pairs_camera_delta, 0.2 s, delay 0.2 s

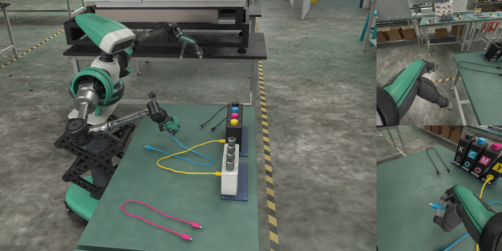R -98 25 1797, -24 57 79, 93 -8 35, 2, tips 18 34 106, 18 58 107, 7 45 62, -10 43 55, -22 42 51. L 15 -397 2214, 6 99 -8, -100 6 -4, 96, tips 15 12 123, 21 -106 124, 4 -106 125, -13 -107 122, -28 -104 102. Base. Camera 1754, -3 -88 -48

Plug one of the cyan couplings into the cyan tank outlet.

R: position x=+25 y=-9 z=+4 rotation rx=-0.5 ry=+14.2 rz=+10.5 grip=-2 thumb thumb_x=+1 thumb_y=+7 thumb_z=-4 index index_x=+1 index_y=-8 index_z=-4 middle middle_x=+0 middle_y=+0 middle_z=+0 ring ring_x=+0 ring_y=+0 ring_z=+0 little little_x=+1 little_y=-1 little_z=+0 | L: position x=+0 y=+0 z=+0 | base forward=+0 left=+0 turn_left=+0.0
